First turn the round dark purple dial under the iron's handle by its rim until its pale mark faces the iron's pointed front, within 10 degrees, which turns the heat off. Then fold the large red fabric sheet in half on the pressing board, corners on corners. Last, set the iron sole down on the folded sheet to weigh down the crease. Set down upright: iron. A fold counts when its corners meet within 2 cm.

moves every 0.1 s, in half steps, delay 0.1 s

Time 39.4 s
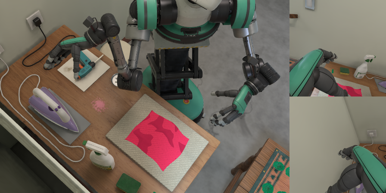C564 R439697370468547418410512542096t515488623i521606624m504606625r487607622l472604602e495755395 L572722353419559502516518597096t515512623i521394624m504394625r487393622l472396602e640767421

hold
R500492503e512490499 L500492503e504492502
R500476503e532470498 L500476503e512472506
R499458506497500500500e546448500 L500456503497500500500e517448509
R501446504e548436503 L502444503e516436511
R502444503e544434504 L502444503e512434509
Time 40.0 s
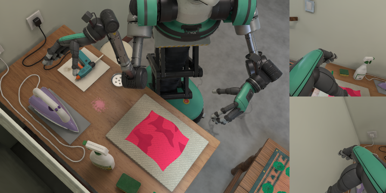C564 R438691371468547417410512542096t515488623i521606624m504606625r487607622l472604602e500749395 L572716353420559502516519597096t515512623i521394624m504394625r487393622l472396602e642761422

R502450499e539438508 L500450500e509440508
R499460496e539446511 L500462497e509446511
R499472496503500500500e539458518 L499474496503500500500e509454518
R502488496e534476514 L500490497e508472514
Re520492507
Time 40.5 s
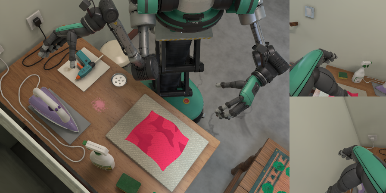C564 R439680370468547418410512542096t515488623i521606624m504606625r487607622l472604602e511734397 L572705353420559502517519597096t515512623i521394624m504394625r487393622l472396602e645746424

hold
R499498498
hold
Rt514506501i501510496m500491500r500494500l500494503
Rt521515501i502507497m500482501r500484503l499488506
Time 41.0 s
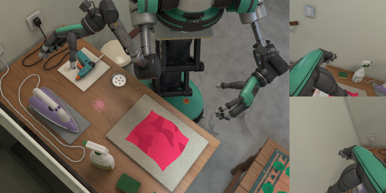C564 R439681370468548418410512542096t515488623i521606624m504606625r487607622l472604602e513733398 L572706352420559503516518597096t515512623i521394624m504394625r487393622l472396602e646745425

Rt520528502i503507497m499482501r498482503l496484507
Rt512539500i502507497m499485501r496482501l496484506
Rt507542495m500483498r498482500l497484504
Rt504542488i501507496m501483497r500482499l499484503
Rt502539483i501507496m501483496r502483497l501484502
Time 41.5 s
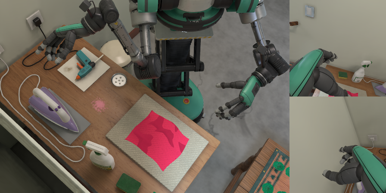C564 R439681370468548418410512542049t539534623i524617619m503579625r485580624l467581611e513733398 L572706353420559502516518597096t515512623i521394624m504394625r487393622l472396602e645745425

Rt501530482i501507495m501484494r502483496l504485500
Rt501519486i501508494m501485493r502484495l505486499
Ri500506495m501485492r502485494l506486498
Rm500486491r502485493l505486497
Rt504501497i501507495m500487491r502486492l505486496
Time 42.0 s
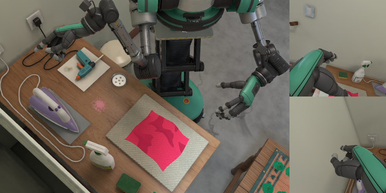C564 R439681370468548418410512542003t542572602i525625615m505554616r488554617l474558611e513733398 L572706353420559502516518597096t515512623i521394624m504394625r487393622l472396602e645745425

Rt508501496i501506495m500488490r502487491l505487495
Rt506501498i501506495m500489489r502488490l504487494
R497502502498502501500i501506495m500490489r502489489l505489494
R489506506500508503500t503501498m500491488r501490489l507492494
R479512509499514506500t504500499i500506495m500492488r501490488l507493495
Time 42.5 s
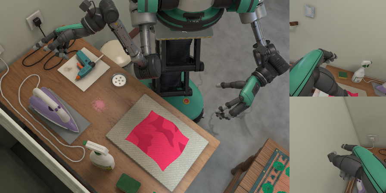C564 R439681370468547418410512542000t549572599i525630611m505538601r491536604l475541606e513733398 L572706353420559502516518597096t515512623i521394624m504394625r487393622l472396602e645745425

R470516513500520507500t504499499i500506495m501493488r501492488l507494495e497528512
R462522519500526513500t503499498i500505494m501495489r501493488l507494494e500536520
R455524527501532517500t497499500i501505494m500498491r501496491l505498496e498546527
R451524535500536523500i501505494m500500493r500498492l504499496e492554536
R449522542500538530500i501505494m500501495r500500494l504499496e491560544
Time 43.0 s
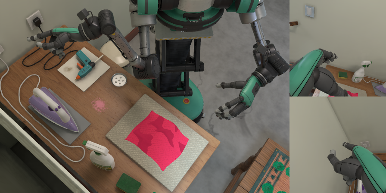C564 R430686375449544426419504558000t553573597i526637605m506528583r492523586l481533598e512741402 L573706353420559502516518597096t515512623i521394624m504394625r487393622l472396602e645745425

R451518545502538539500t499500501i501505494m500502495r500501495l504499496e491566554
R457510546504534548500i500505494m500502496r500501495l504499496e490570563
R464500542505530556500i500505494m500502496r500501495l504499496e488570573
R477496535509522561500i500505494m500503496r499501495l504499496e485568582
R490492523514512567500i501505494m500503496r499502495l504499495e483566593
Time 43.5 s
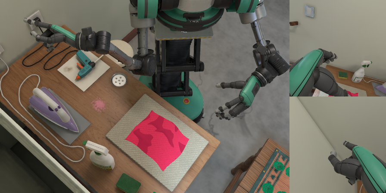C564 R417688388415516449447474581000t550573599i526641601m506531575r492525576l483531593e510757416 L573706353420559502516518597096t515512623i521394624m504394625r487393622l472396602e646745425

R506492508519500571500i501505494m500503496r499502495l504499495e484560603
R520498490526488571500m500503496r500502496l504499495e482554612
R532514470536476566500i500502497m500503496r500502496l504499495e480544619
R540536454545464559500i500500499m500503497r500503496l504499495e478534625
R546562445553456550500i500499502m500503497r499503496l503499495e477524628
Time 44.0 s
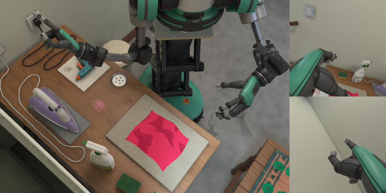C564 R420686386419481444468435569003t550573599i527646595m506535569r492528570l483529588e506772442 L572706353420559502517518597096t515512623i521394624m504394625r487393622l472396602e645745425

R546592442560450539500i500498502m500503497r499503496l503499495e477512628
R544622449568448526500m500503497r499503496l503500495e477500628
R536648465574450511500r499503497l502500495
R527668486580458499500r499503497l502500495e477478624
R517678512581466491500r499504497l502500495e481470613
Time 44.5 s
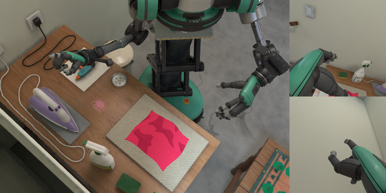C564 R433716371458509410474403503004t550573599i527643597m506540564r491533562l484528581e501774474 L573706353420559502517518597096t515512623i521394624m504394625r487393622l472396602e645745425

R505680539582474482500r500504497l501500495e485462602
R497672562580484476500l501500495e483456596
R489658581577494476500l501500495e485452585
R483640596570502476500l501500495e487452575
R479616604564508478500l501500495e487452565
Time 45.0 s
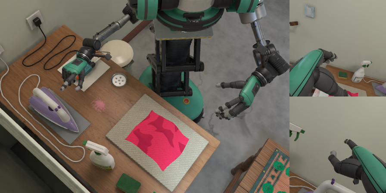C564 R434762385479571433463431438004t550573599i527643597m506540564r491538558l483528574e497764500 L572706353420559502517518597096t515512623i521394624m504394625r487393622l472396602e645745425

R478596605558512481500l500501496e490458556
R478574600550516487500l500501496e490460546
R483556589541516488500l500502496e494464538
R485538572534514492500l500502496e494472528
R489526554524510495500l500502496e496480518
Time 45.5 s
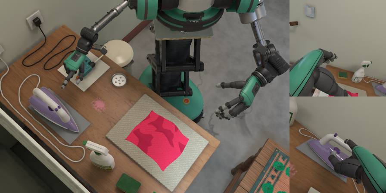C564 R429784412486595472447469421004t550573599i527643597m506540564r491538558l482529567e495753514 L572706353420559502516518597096t515512623i521394624m504394625r487393622l472396602e645745425

R491516534515506496500l500502496e496488511
R495506516l500502496e496494505
Rl500502496e497498502
Rl500502496
Rl500502497
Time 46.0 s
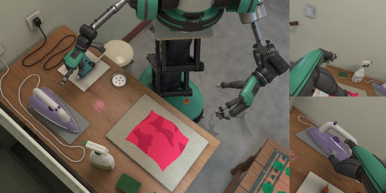C564 R428787418487597481443477421004t550573599i527643597m506540564r491538558l481532561e494750517 L572706353420559502516518597096t515512623i521394624m504394625r487393622l472396602e645745425

Rl500502497
R494514479501498502500l500503497
R485534451501496502500l500503497
R478546429500494500500l499503497e436524456
R474548424500492500500l499502498e411502463
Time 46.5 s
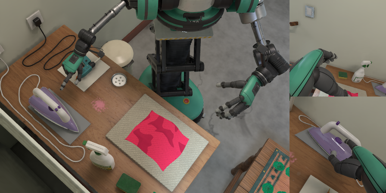C564 R427790414487597482444477420004t550573599i527643597m506540564r491538558l480535557e491753514 L573705353420559502516518597096t515512623i521394624m504394625r487393622l472396602e646745425

R472538434e415494465
R471524442500496500500l500501499e440506458
R472514454e463512458
R476514463e474512462
R485516477
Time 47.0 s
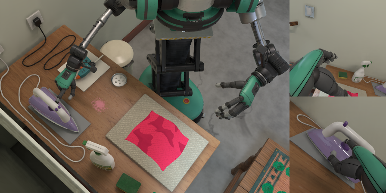C564 R419799397488598482448478418004t550573599i527643597m506540564r491538558l479538554e474755503 L572706353420559502516518597096t515512623i521394624m504394625r487393622l472396602e645745425

R491522489
R499518498
hold
R501504502i500497504
Ri500495506
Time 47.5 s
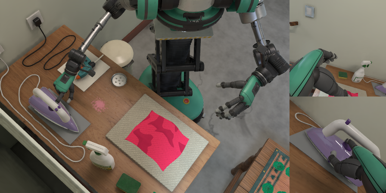C564 R417803394488597481448477418005t550573599i527645594m506540564r491538558l479538554e472756500 L573706353420559502516518597096t515512623i521394624m504394625r487393622l472396602e645745425

Ri500494508
Ri500493509
R500508503i501492509
R500510503i501495506
Ri502499500
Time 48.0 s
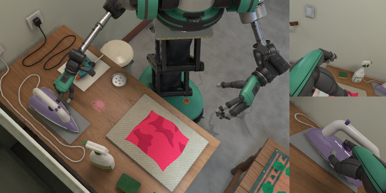C564 R417802394487597480448476418004t550573599i527644597m506540564r491538558l479538554e473756500 L573706353420559502516518597096t515512623i521394624m504394625r487393622l472396602e645745425

R501510502i502502496
R500510500i502504494
Ri501505493
Ri501504493
Ri501504493
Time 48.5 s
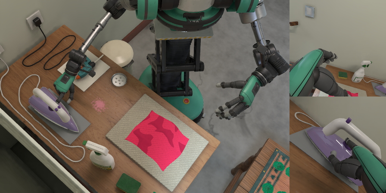C564 R417804395487597480448476418006t550573599i528648591m506540564r491538558l479538554e473756500 L573706353420559502516518597096t515512623i521394624m504394625r487393622l472396602e645745425

Ri500502496
hold
R501502502i499501498
R500506500i498501499
R500510500i498500500
R500512500i499499502
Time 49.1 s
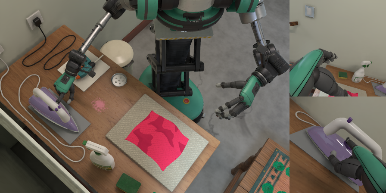C564 R417804394488597481448477418007t550573599i527650588m506540564r491538558l479538554e473756500 L573706353420559502516518597096t515512623i521394624m504394625r487393622l472396602e645745425

R500510503i499494509
R500508503i500489515
Ri502489515
Ri502489515
Ri502489514
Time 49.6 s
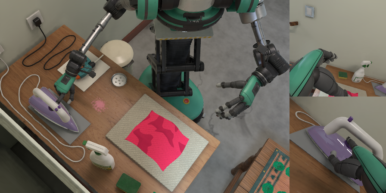C564 R417805394487597479448476418007t550573599i527650587m506540564r491538558l479538554e473757500 L573706353420559502516518597096t515512623i521394624m504394625r487393622l472396602e645745425

Ri501489514
Ri500489514
Ri498489514
R502512503i497489514
R506512508i495489514
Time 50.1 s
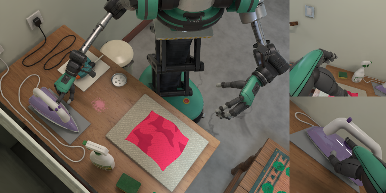C564 R417805394487597478448474419006t550573599i529649590m506540564r491538558l479538554e474757500 L573706353419559502516518597096t515512623i521394624m504394625r487393622l472396602e645745425

R510514513i495490512
R509514518i496492511
R507512520i497493509
R503512520i499495506
R499512521i500494508
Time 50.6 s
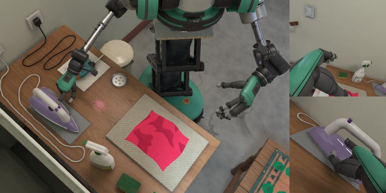C564 R419804396486597478448474418006t550573599i526648591m506540564r491538558l479538554e475756502 L573706353419559502516518597096t515512623i521394624m504394625r487393622l472396602e645745425

R496512521i502493509
R493510518i501489514
R491508517
R489510516
R487512515i496489514
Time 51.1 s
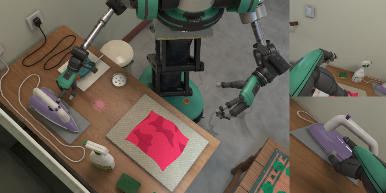C564 R418805400487597479448475418006t550573599i529649590m506540564r491538558l479538554e476754505 L573706353419559502516518597096t515512623i521394624m504394625r487393622l472396602e645745425

R484512512i494490512
R482512509i492491512
R482514506i491493509
R482514503i493496505
R482512499i496496505
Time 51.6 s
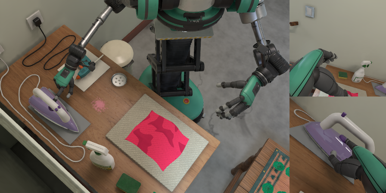C564 R415804402486597478449474418006t550573599i525648592m506540564r491538558l479538554e473752506 L573706353419559502516518597096t515512623i521394624m504394625r487393622l472396602e645745425

R482510496i500497504
R485510494i504498503
R488512491i507499502
R491510492i509499501
R495508494i508497504
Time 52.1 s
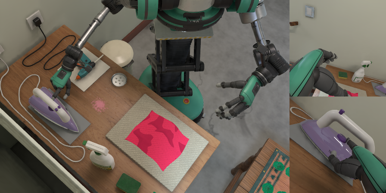C564 R412805400487597479448475418007t550573599i527650589m506540564r491538558l479538554e470752504 L573706353420559502516518597096t515512623i521394624m504394625r487393622l472396602e645745425

Ri505494508
Ri500491512
Ri495489514
R505502504i492489514
R510496513i490489514
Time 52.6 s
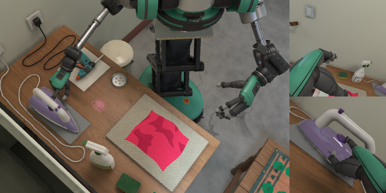C564 R411805400487597479448475418007t550573599i531649589m506540564r491538558l479538554e470753503 L573705353420559502516518597096t515512623i521394624m504394625r487393622l472396602e645745425

R519486528i490488513
R530478545i493488513
R538470556i498489511
R543460556i506499501
R535464546i507506495
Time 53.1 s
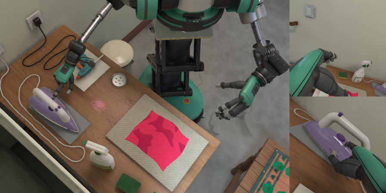C564 R417800407488597481448477418000t550573599i519636604m506540564r491538558l479538554e475749511 L572706353420559503517518597096t515512623i521394624m504394625r487393622l472396602e645745425

R519480525i505508492
hold
R499500498i501503496
Ri501505494
R502502483
